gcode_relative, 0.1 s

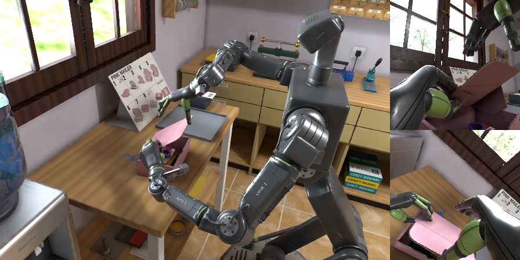R 490 36 1064, 13 5 -99, 99 5 13, 96, tips 15 -10 124, 21 104 125, 4 104 125, -13 104 121, -28 103 103. L 535 87 952, 18 -93 -33, -63 15 -76, 2, tips 14 -39 123, 21 -56 125, 4 -56 123, -13 -55 122, -27 -57 109. Base. Camera 141 1022 1644, 22 -83 -52, -96 -29 5

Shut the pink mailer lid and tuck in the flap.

T1 G91 G1 X12.7 Y3.2 Z-7.9 A0.1 B-0.2 C0.0 S96.0
T2 G91 G1 X0.0 Y0.0 Z0.0 A0.0 B0.0 C0.0 S0.0
T2 M100 (thumb) 0.8 -1.2 -1.5
T2 M100 (index) -0.7 2.4 -0.9
T2 M100 (middle) -0.3 1.7 -1.0
T2 M100 (ring) 0.0 -1.3 0.8
